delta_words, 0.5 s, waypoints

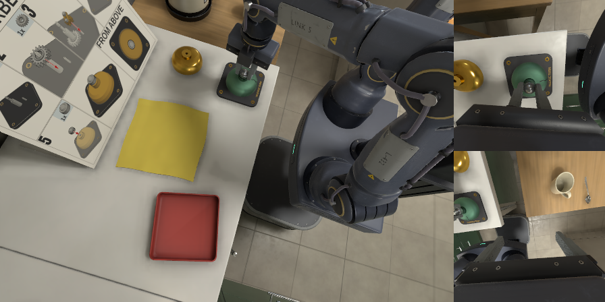R 250 401 602, 0 100 0, 34 0 94, 110. L 107 531 390, 0 100 1, 89 0 -45, 24. Base. Camera 598, 10 95 29, 99 -11 0

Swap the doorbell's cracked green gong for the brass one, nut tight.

R right 0 tipaway 0 L left 1 down 1 near 1 ccw 25 open 15 B500500500
